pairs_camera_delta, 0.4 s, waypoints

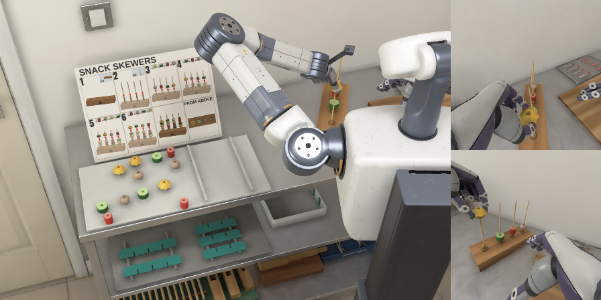R 512 -154 1747, -47 65 60, -30 -75 59, 96, tips 15 -12 123, 21 106 124, 4 106 125, -13 107 122, -28 104 102. L 338 -198 1729, 50 56 65, 16 69 -71, 14, tips 15 -25 124, 15 -65 125, 6 -44 67, -10 -41 60, -21 -40 54. Base. Camera 1261, -1 -72 -69

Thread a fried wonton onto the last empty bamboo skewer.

R: position x=+0 y=+0 z=+0 | L: position x=+4 y=+19 z=+20 grip=-14 thumb thumb_x=+0 thumb_y=-4 thumb_z=-1 index index_x=+0 index_y=+4 index_z=-1 middle middle_x=+0 middle_y=+0 middle_z=+0 ring ring_x=+0 ring_y=+0 ring_z=+0 little little_x=+1 little_y=+0 little_z=+1 | base forward=+0 left=+0 turn_left=+0.0
